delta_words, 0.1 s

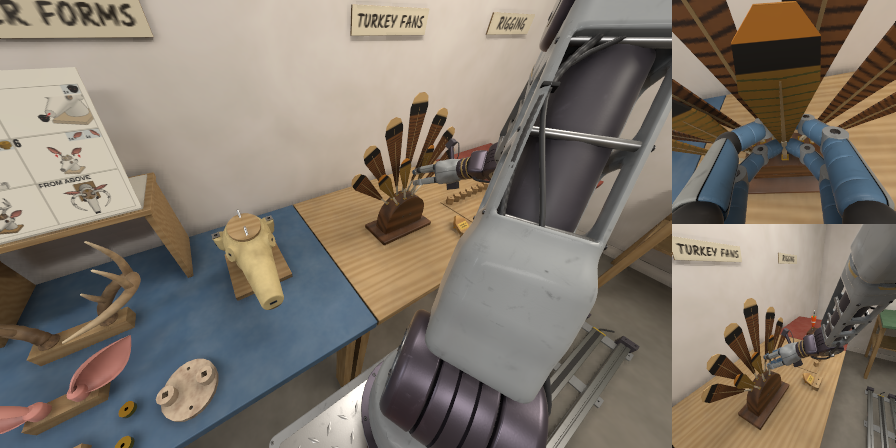R 279 373 680, -51 53 68, 85 19 49, 0, tips 18 -7 146, 18 5 146, -18 9 147, -18 -9 146. Base. Camera 590, 0 65 76, 100 0 0

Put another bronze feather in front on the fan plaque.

R left 1 down 3 tipaway 0t500505498i500494497m500491496r500506498 B500500500
